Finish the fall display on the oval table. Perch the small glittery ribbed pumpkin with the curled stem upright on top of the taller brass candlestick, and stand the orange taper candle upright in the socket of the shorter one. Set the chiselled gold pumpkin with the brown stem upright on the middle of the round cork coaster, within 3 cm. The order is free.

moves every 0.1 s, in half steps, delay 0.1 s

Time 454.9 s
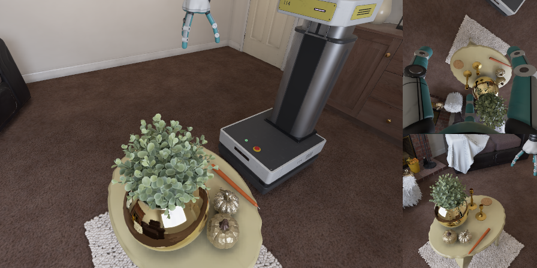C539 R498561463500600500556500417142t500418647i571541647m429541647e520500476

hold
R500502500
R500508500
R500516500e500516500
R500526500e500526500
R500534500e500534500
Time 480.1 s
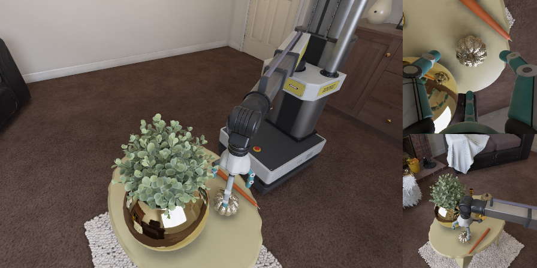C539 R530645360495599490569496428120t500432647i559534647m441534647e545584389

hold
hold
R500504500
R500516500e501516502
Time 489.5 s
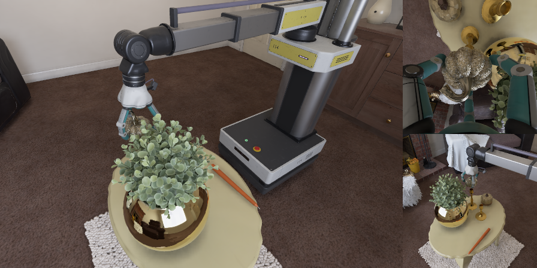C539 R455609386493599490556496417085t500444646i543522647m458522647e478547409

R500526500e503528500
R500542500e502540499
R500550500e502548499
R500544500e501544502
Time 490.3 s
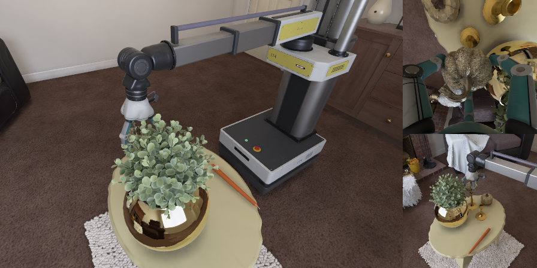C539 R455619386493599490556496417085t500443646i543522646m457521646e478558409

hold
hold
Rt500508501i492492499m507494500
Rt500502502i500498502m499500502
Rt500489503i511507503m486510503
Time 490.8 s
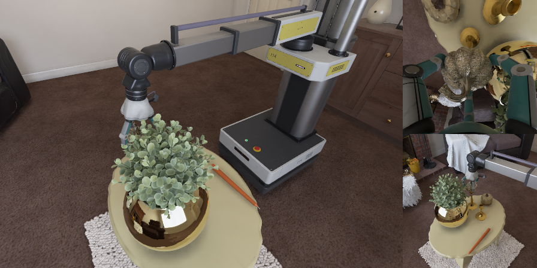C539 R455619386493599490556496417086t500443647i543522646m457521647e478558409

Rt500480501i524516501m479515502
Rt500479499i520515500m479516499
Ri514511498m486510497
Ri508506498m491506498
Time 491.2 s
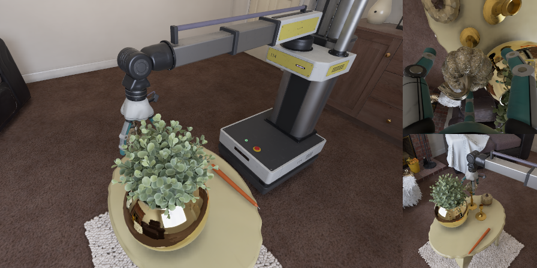C539 R455619386493599490556496417135t500421648i565537649m435537649e478558409

Rt500496498m495503498
Rt500497499
R500498500t500499499
R500486500t500501500e503488500
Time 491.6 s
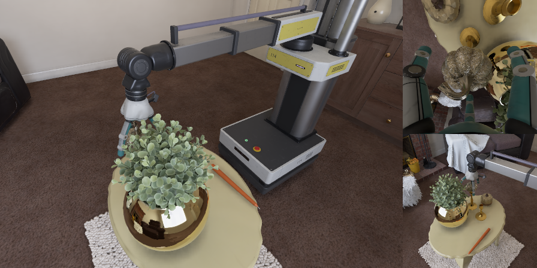C539 R455619386493599490556496417142t500417646i571541647m429541647e478558409

R500470500e503470500
R501454502e503458500
R501444502e502454503
R500438500e503452505
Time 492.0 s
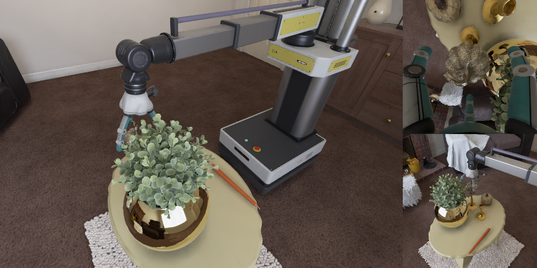C539 R455613386493599490556496417142t500418646i571541647m429541646e478553409

R500438500e502454503
R500440500e501454502
R500440500e500454500
R500440500e500454500
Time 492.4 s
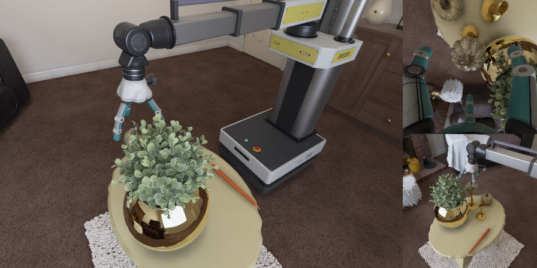C539 R455603386493599490556496417142t500418646i571541647m429541646e479543410

R500444500e500454500
R500456500e499456498
hold
hold
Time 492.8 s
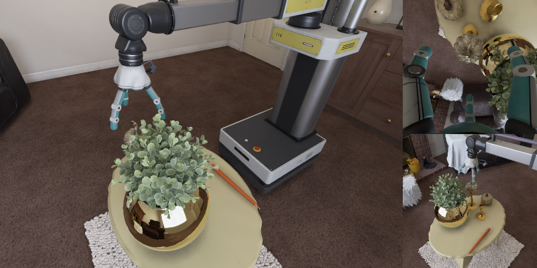C539 R455594386493599490556496417142t500418646i571541647m429541646e478533409

hold
R500500500
hold
R501500502t500502500i499499499m502499500
R514500517500508500500t500506500i496498499m505497500
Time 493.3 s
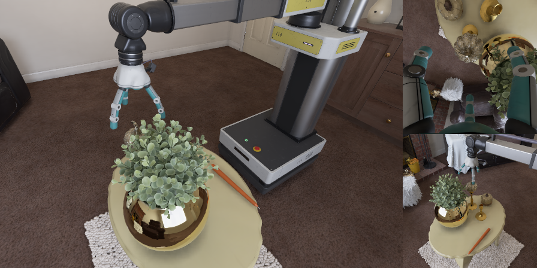C539 R455594386493599490556496417142t500418646i571541647m429541646e478533409

R530500535499518498500t500508500i493496499m508496500
R547498552499528496500t500510500i492496500m509495500
R559500561499534496500t500510500i492495500m509495500
R566500561499538496500t500508500i491495500m509495500
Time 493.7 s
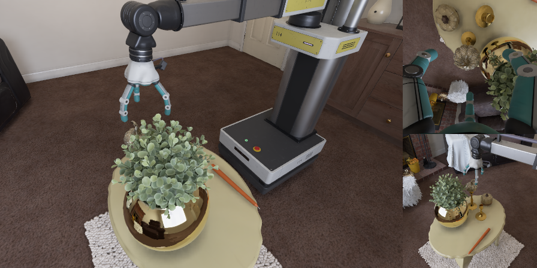C539 R462594394494599491543494410126t500429647i562536647m439535647e484532415

R569500559501540494500t500506500i491495500m509495500
R567500553501540494500t500505500i490495500m509495500
R568500547501538494500t500506500i490494500m509495500
R570502539501538494500t500507500i490494500m510494500
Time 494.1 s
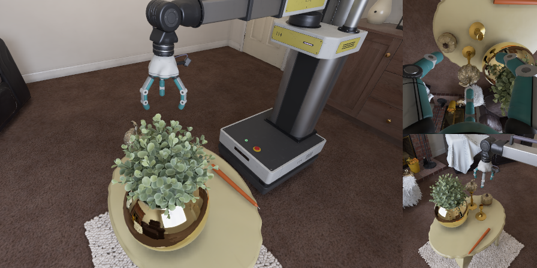C539 R476594406494600492517493402103t500438647i551530647m450529646e497532426

R569502532501538494500t500508500i490494500m510494500
R572500525499538496500t500508500i490494498m510494497
R573500519499538496500t500508500i490494494m510494493
R575500508502538496500t500508500i490494490m510494489
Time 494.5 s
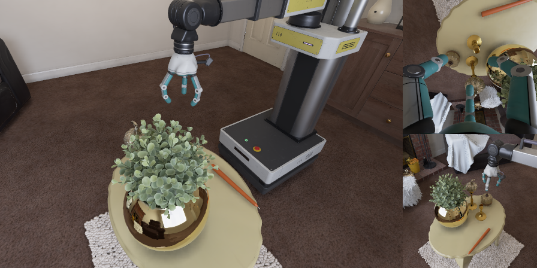C539 R491594412496600494489493401077t500448647i538522645m463522645e510533433

R573500499502538496500t500508498i491495488m509495489
R577500487502540496500t500509494i497498494m503498494
R579500480501540494500t500510491i497498496m502499497
R580500465501538494500t500510489
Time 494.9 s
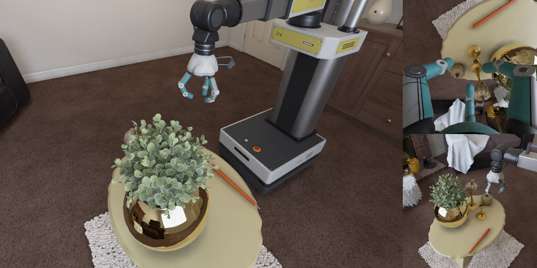C539 R506594412497600496462495408054t500459643i528516634m472516633e524532433

R581500452502538496500t500505494
R581500437502538496500t500503497
R580500426502536496500t500502498
R571500424502532496500t500501501i498499499m503499499
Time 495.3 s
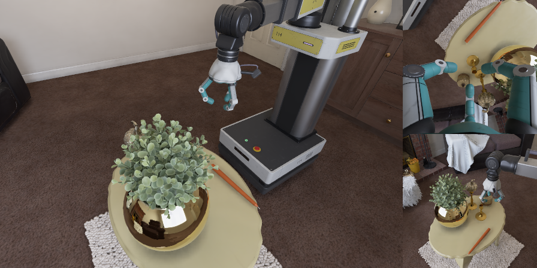C539 R523594401499600498438498421047t500467634i527515633m473516633e537533425

R559500428503528498500t500502501i495497498m506497498
R544500441502520499500t500501499i501500500m499500500
R529500455502514499500i502501501m498501501
R516500474499508498500
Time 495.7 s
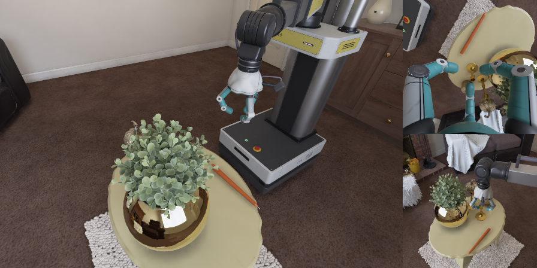C539 R535594388499600500425500433043t500469634i525514632m475514632e547533410

R506500488499504498500
hold
hold
R500500500
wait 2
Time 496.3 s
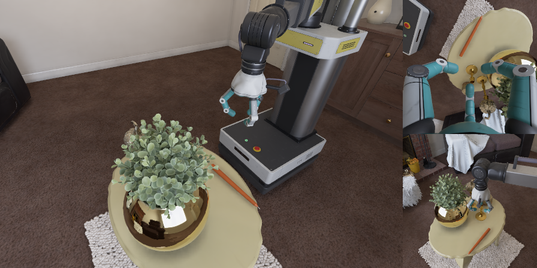C539 R536594385500600500424500435045t500469633i527515633m473515633e549533407

R500504500
R500510500e502510499
R500520500e502520499
R500528500e502530499
R500538500e500538500
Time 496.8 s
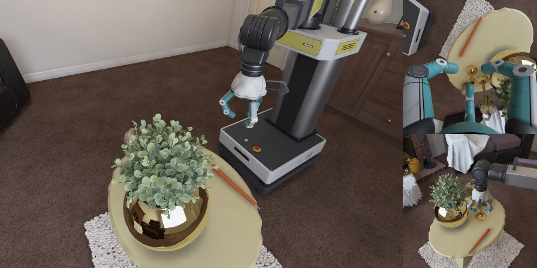C539 R536596385500600500424500435045t500469633i527515633m473515633e549535407

R500546500e500544500
R500554500e500546500
R500560500e500548500
R500560500e500546500
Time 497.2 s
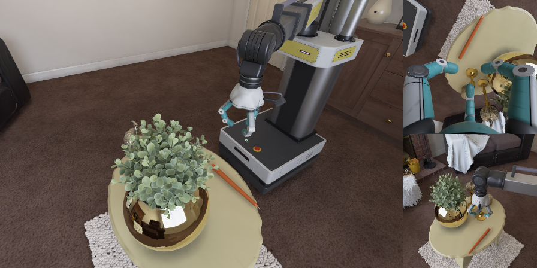C539 R536605385500600500424500435045t500469633i527515633m473515633e549543407

R500560500e500546500
R500558500e500546500
R500562500e500546500
R500560500e500546500
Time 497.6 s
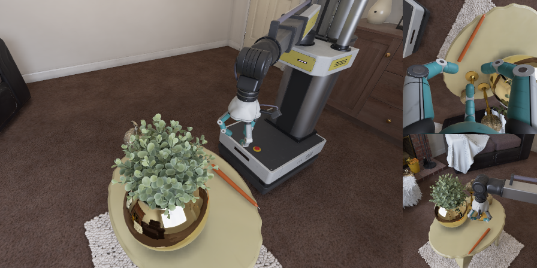C539 R536615385500600500424500435045t500469633i527515633m473515633e549553407

R500560500e500546500
R500560500e500546500
R500560500e500546500
R500560500e500546500
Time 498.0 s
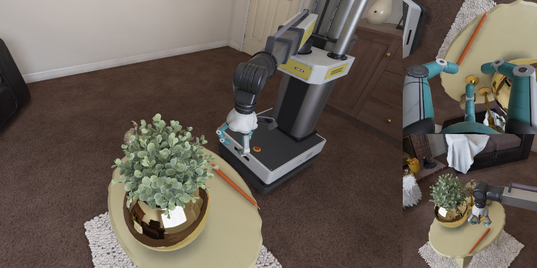C539 R536625385500600500424500435045t500469633i527515633m473515633e549563407

R500560500e500546500
R500560500e500546500
R500560500e500546500
R500560500e500546500
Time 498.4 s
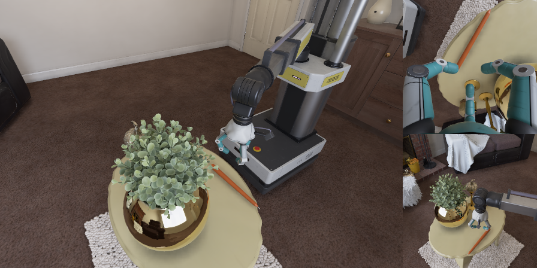C539 R536635385500600500424500435045t500469633i527515633m473515633e549573407

R500558500e500546500
R500560500e500546500
R498560501e500546500
R498560501e500546500
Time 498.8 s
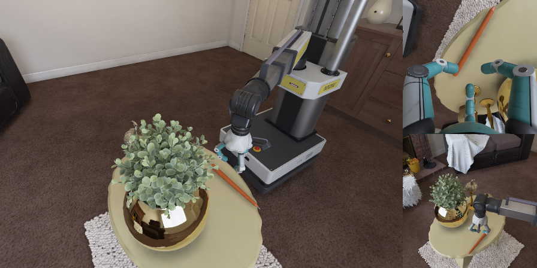C539 R536645385500600500424500435045t500469633i527515633m473515633e549583407

R500558500e500546500
R500560500e502546499
R500560500e502546499
R500560500e500546500
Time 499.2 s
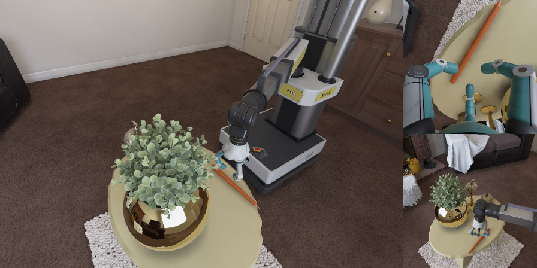C539 R536655385500600500424500435045t500469633i527515633m473515633e549593407

R500554500e502546499
R500546500e502546499
R500536500e500536500
R500520500e500520500
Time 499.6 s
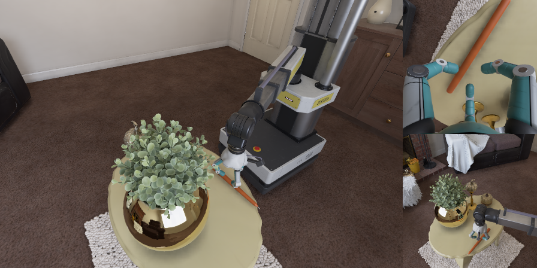C539 R536665385500600500424500435045t500469633i527515633m473515633e549603407

R500508500e500508500
hold
hold
hold
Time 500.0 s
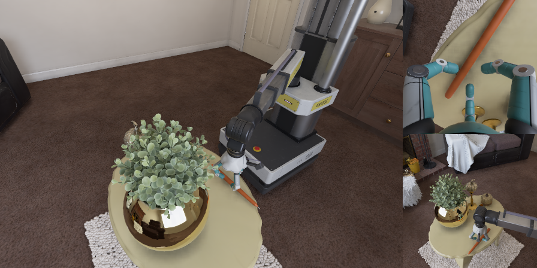C539 R536667385500600500424500435045t500469633i527515633m473515633e548606407

R500502500
R500514500e500514500
R500528500e500528500
R500536500e500536500
R500530500e500530500
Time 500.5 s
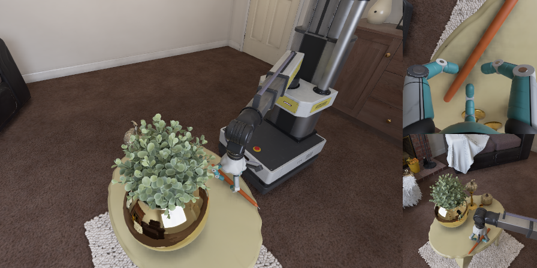C539 R536671385500600500424500435045t500469633i527515633m473515633e548609407

hold
hold
hold
hold
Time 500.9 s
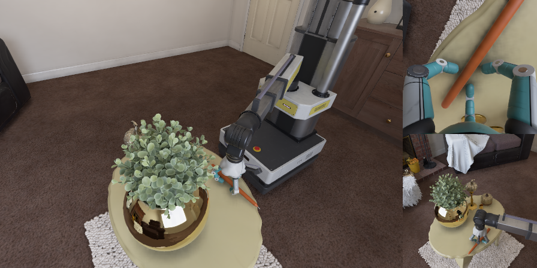C539 R536674385500600500424500435045t500469633i527515633m473515633e548612407

Rt500499500
Rt500502500i497498500m503498500
Rt500506500i494497500m506496500
Rt500510500i491495500m509495500
Rt500510500i490495500m510494500
Rt500511500i491495500m509495500
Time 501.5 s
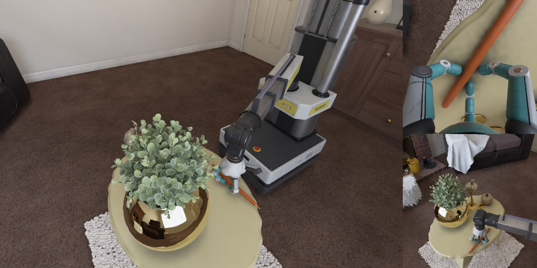C539 R536674385500600500424500435030t500476633i520511633m480511633e548612407

Ri496498500m505497500
Rt500497499i499499499m501499499
Rt500499497i497497497m504497496
hold
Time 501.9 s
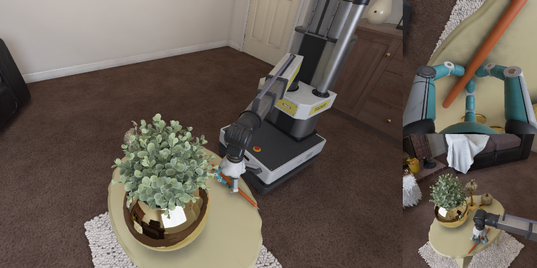C539 R536674385500600500424500435022t500479633i515510633m485510633e549612407

Rt500503498i496497498m504497498
hold
hold
Rt500503499m502498499
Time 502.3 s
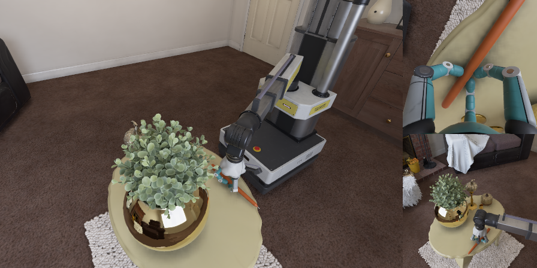C539 R536674385500600500424500435018t500479632i512508631m488508631e548612407

R500494500
R500480500e500482500
R500466500e500466500
R500458500e500460500
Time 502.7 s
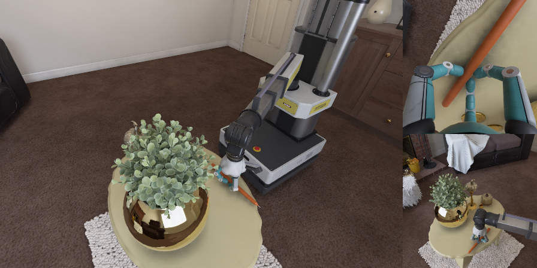C539 R536672385500600500424500435017t500479632i512508631m488508632e548611407

R500464500e500466500
hold
hold
hold
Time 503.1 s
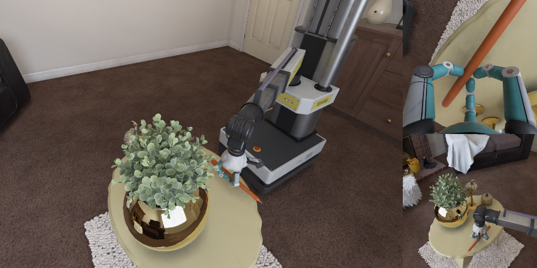C539 R536666385500600500424500435017t500479632i512508631m488508632e548604407

R500496500
R500484500e500484500
R501472502e500474500
R501470502e500472500
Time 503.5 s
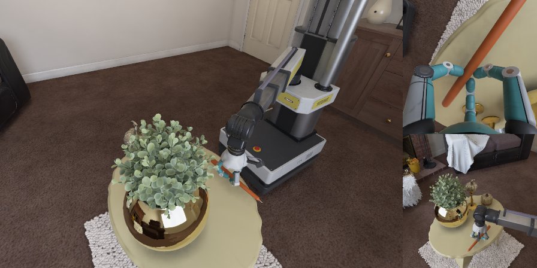C539 R536664385500600500424500435017t500479632i512508631m488508632e548603407

R500482500
hold
hold
hold
hold
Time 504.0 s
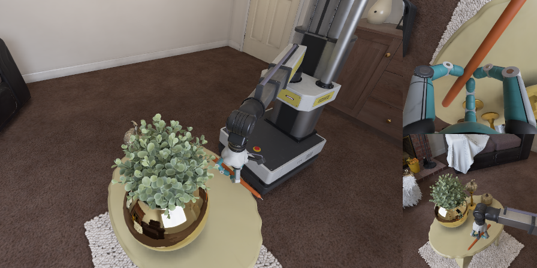C539 R536661385500600500424500435017t500479632i512508631m488508632e549599407

R499500506497502492500
R499498508491504484500
R495494513485504476500
R494490512481504470500
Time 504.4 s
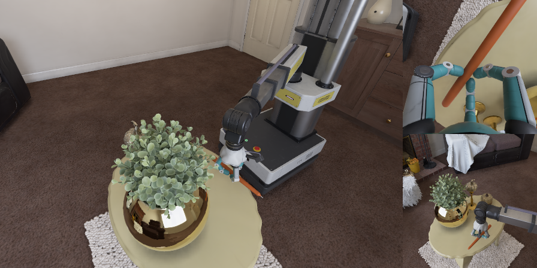C539 R536661386507600496423503437017t500479632i512508631m488508632e546599409

R491484511480506468500
R489478508478506469500
R483474507476506470500
R479468505475506469500
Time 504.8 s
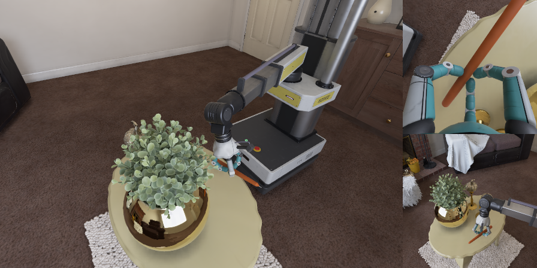C539 R535657388528594481422511439017t500479632i512508631m488508632e534599418

R476464505473506470500
R472460503473506473500
R468456503471504474500
R464452501470504475500
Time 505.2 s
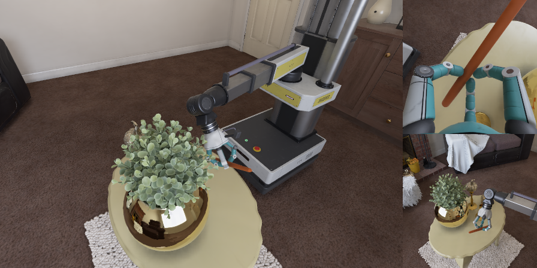C539 R530649388545581463422516439017t500479632i512508631m488508632e521599428

R458448503468506476500
R456444504469506478500
R450442506468506479500
R449440507466506480500
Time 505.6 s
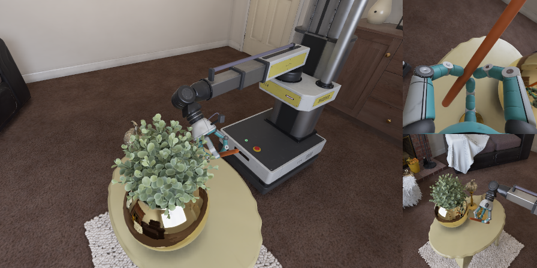C539 R522638388556563445422515439017t500479632i512508631m488508632e508599437

R444436511466506480500
R440432513466508483500
R434430515466508483500
R432428519465508486500
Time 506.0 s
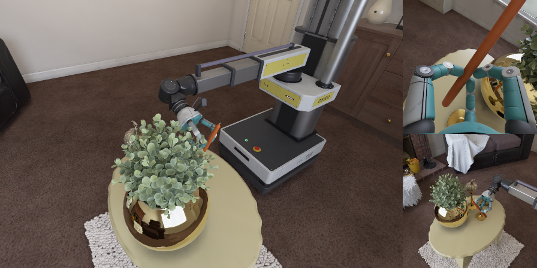C539 R510624390559540430421511440017t500479632i512508631m488508632e496600446

R427428522463506487500
R428428527463506487500
R433434526466506487500
R440440526470506489500
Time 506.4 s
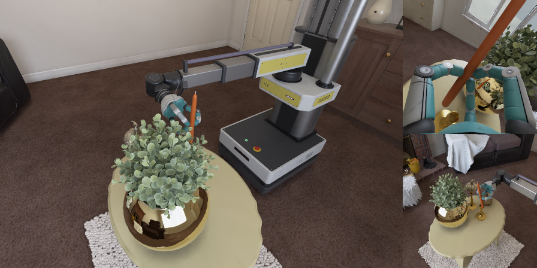C539 R495609394558516420419504441017t500479632i512508631m488508632e483599455

R452452522475506493500
R464464518482504496500
R481478511
R491490504496502498500
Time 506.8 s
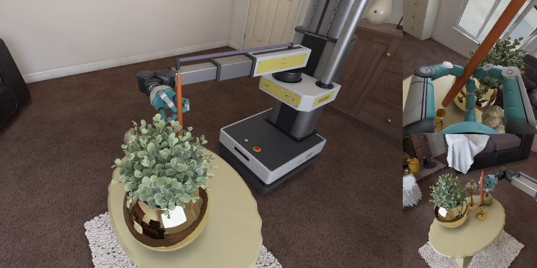C539 R486600398556501417417499444017t500479632i512508631m488508632e474600461

hold
hold
hold
R499500496
R497500492
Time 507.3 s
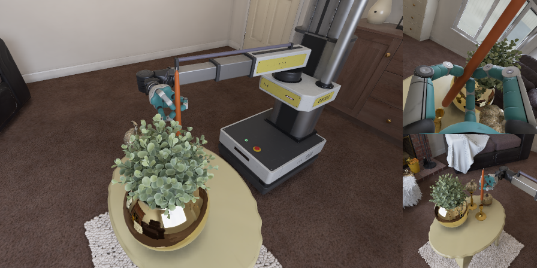C539 R485599399556499417417499444017t500479632i512508631m488508632e474600461

hold
hold
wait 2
R500510500e499508498
R500526500e499526498
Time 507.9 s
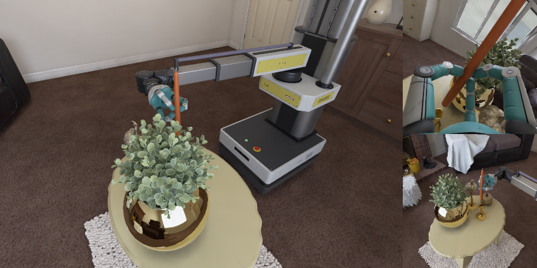C539 R485599398556499417417499444017t500479632i512508631m488508632e473600460

R500544500e499540498
R500552500e499546498
R500552500e499548498
R500542500e499542498
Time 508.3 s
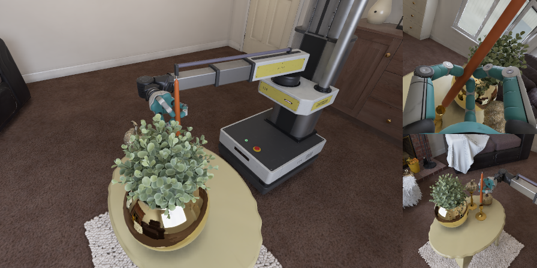C539 R485607398556500417417499444017t500479632i512508631m488508632e473607461

R500524500e499526498
R500508500
hold
hold
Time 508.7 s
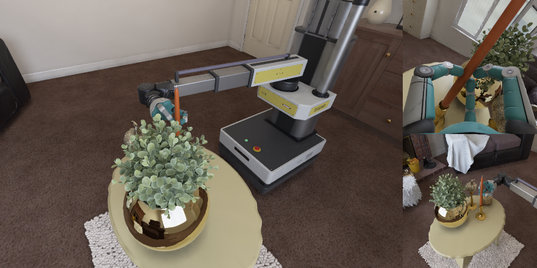C539 R485613398556499417417499444017t500479632i512508631m488508632e473613460

hold
hold
R500500503
hold
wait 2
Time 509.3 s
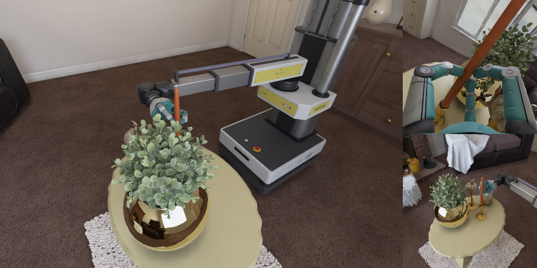C539 R485612398556500417417499444017t500479632i512508631m488508632e473613461

R500506500
R500518500e499518498
R500534500e499532498
R500540500e499540498
